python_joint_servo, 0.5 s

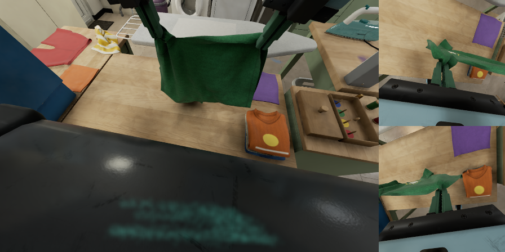R joints 144 32 -96 103 107 -82 71, 487 -94 1158, 24 15 -96, 3 -99 -14, 4. L joints 152 42 -105 108 111 -79 65, 483 161 1158, 25 -14 -96, -1 -99 15, 5. Torso joints 434. Base. Head 11 63. Camera 161 12 1325, 45 9 -89, 20 -98 0
right.servo_j([2.521, 0.562, -1.671, 1.804, 1.875, -1.430, 1.232])
right.gripper.move(0.004)
left.servo_j([2.650, 0.731, -1.831, 1.887, 1.935, -1.372, 1.127])
left.gripper.move(0.005)
torso.move(0.434)
base.move(0.000, 0.000, 0.000)
head.move(0.201, 1.098)

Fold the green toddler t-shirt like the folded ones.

right.servo_j([2.633, 0.558, -1.588, 1.707, 1.931, -1.502, 1.181])
right.gripper.move(0.000)
left.servo_j([2.660, 0.733, -1.613, 1.784, 1.939, -1.528, 1.118])
left.gripper.move(0.002)
head.move(0.203, 1.098)
